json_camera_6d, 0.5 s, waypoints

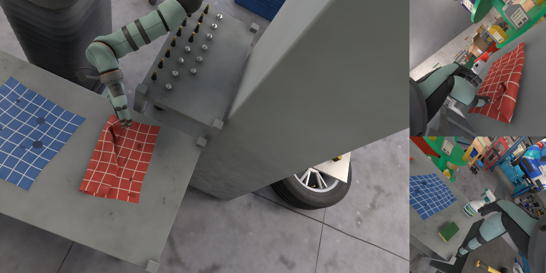R -603 -377 592, -27 34 90, -33 84 -42, 81, tips 13 -10 103, 18 89 104, 3 90 105. L -254 -51 866, -4 71 70, -55 -60 58, 35, tips 13 -16 105, 18 -63 106, 3 -63 105. Camera 1765, 27 -35 -90
{"right": {"position": [-0.603, -0.377, 0.592], "rotation": [0.903, 0.414, 0.116, -0.332, 0.843, -0.423], "gripper": 0.081, "thumb": [0.013, -0.010, 0.103], "index": [0.018, 0.089, 0.104], "middle": [0.003, 0.090, 0.105]}, "left": {"position": [-0.254, -0.051, 0.866], "rotation": [-0.833, 0.366, -0.414, -0.552, -0.603, 0.576], "gripper": 0.035, "thumb": [0.013, -0.016, 0.105], "index": [0.018, -0.063, 0.106], "middle": [0.003, -0.063, 0.105]}}

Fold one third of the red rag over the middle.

{"right": {"position": [-0.603, -0.377, 0.592], "rotation": [0.903, 0.414, 0.116, -0.332, 0.843, -0.423], "gripper": 0.081, "thumb": [0.013, -0.010, 0.103], "index": [0.018, 0.089, 0.104], "middle": [0.003, 0.090, 0.105]}, "left": {"position": [-0.264, -0.033, 0.883], "rotation": [-0.874, 0.308, -0.377, -0.487, -0.543, 0.684], "gripper": 0.035, "thumb": [0.013, -0.015, 0.105], "index": [0.018, -0.063, 0.106], "middle": [0.003, -0.063, 0.105]}}
